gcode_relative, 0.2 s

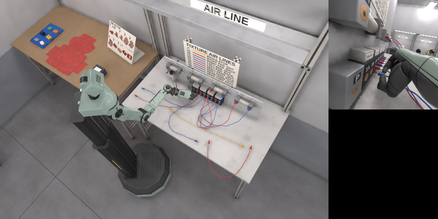R 631 382 48, 64 12 -76, 67 -58 47, 0, tips 23 41 129, 25 67 131, 8 54 76, -13 52 67. Base. Camera 609 -826 1925, -12 50 -86, 99 -2 -15

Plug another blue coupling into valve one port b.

G91 G1 X0.0 Y0.0 Z0.0 A0.0 B0.0 C0.0 S0.0
